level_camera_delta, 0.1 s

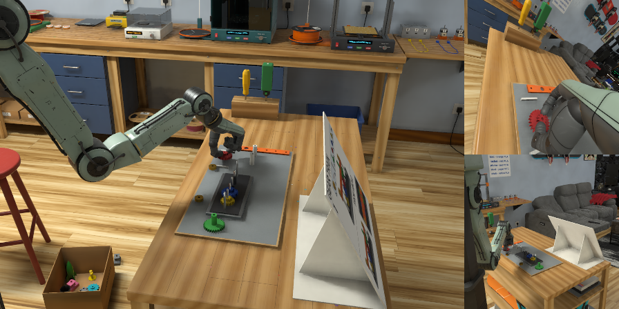R -14 708 1332, -2 100 2, 79 0 61, 8, tips 22 37 128, 24 73 131, 8 54 75, -13 51 68. Base. Camera 740, 1 47 88, 100 -1 0

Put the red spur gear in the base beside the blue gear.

R500498494500508500492t500505498i500494497m500500500r500499500 B500500500
